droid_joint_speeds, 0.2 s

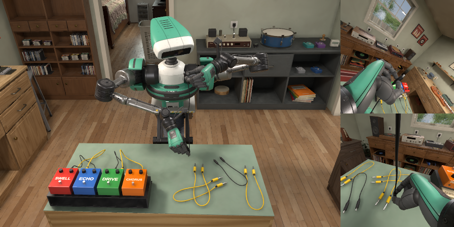R joints 105 27 -110 111 42 -47 119, 494 93 105, 4 52 -85, 100 1 5, 0, tips 15 36 124, 16 57 126, 7 44 65, -10 41 58, -22 41 52. L joints 143 63 -107 107 129 -31 69, 496 75 504, 1 -96 -27, -100 -1 0, 0, tips 20 -36 106, 19 -56 107, 7 -45 62, -10 -43 56, -22 -42 51. Torso joints 263. Base. Camera 1558 78 992, -85 -5 -53, -4 100 -3

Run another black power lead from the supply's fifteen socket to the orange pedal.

[0.35, 0.06, -0.08, 0.01, 0.58, 0.12, -0.66, 1.00, 0.000, 0.000, 0.000, 0.000, 0.000, 0.000, 0.000, 0.000, -0.007, 0.000, 0.000, 0.000, 0.000, 0.000, 0.000, -0.12, 0.13, -0.12, 0.15, -0.15, 0.01, -0.18, 1.00, 0.000, 0.000, 0.000, 0.000, 0.000, 0.000, 0.000, 0.000, 0.000, 0.000, 0.000, 0.000, 0.000, 0.000, 0.000, -0.002, 0.000, 0.000, 0.00]
